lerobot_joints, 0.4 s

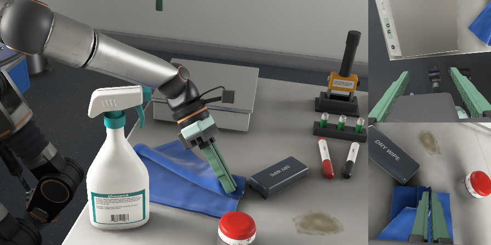R joints 79 7 -119 49 -130 57 73, 670 -181 32, 59 -35 -73, -15 -93 32, 4. L joints 97 37 -82 97 -83 102 -119, 447 157 268, 0 0 -100, 0 -100 0, 80. Torso joints 329. Camera 725 -877 611, -18 83 -54, 97 23 3
{"right_j1.pos": 78.6, "right_j2.pos": 7.5, "right_j3.pos": -118.5, "right_j4.pos": 49.4, "right_j5.pos": -129.8, "right_j6.pos": 56.9, "right_j7.pos": 72.5, "right_grip.pos": 4, "left_j1.pos": 96.6, "left_j2.pos": 36.7, "left_j3.pos": -81.7, "left_j4.pos": 96.9, "left_j5.pos": -83.1, "left_j6.pos": 101.5, "left_j7.pos": -118.7, "left_grip.pos": 100, "t1.pos": 328.6}

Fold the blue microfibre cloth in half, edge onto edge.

{"right_j1.pos": 78.5, "right_j2.pos": 7.1, "right_j3.pos": -118.4, "right_j4.pos": 48.9, "right_j5.pos": -129.6, "right_j6.pos": 57.2, "right_j7.pos": 72.6, "right_grip.pos": 39, "left_j1.pos": 96.6, "left_j2.pos": 36.7, "left_j3.pos": -81.7, "left_j4.pos": 96.9, "left_j5.pos": -83.1, "left_j6.pos": 101.5, "left_j7.pos": -118.7, "left_grip.pos": 100, "t1.pos": 328.6}
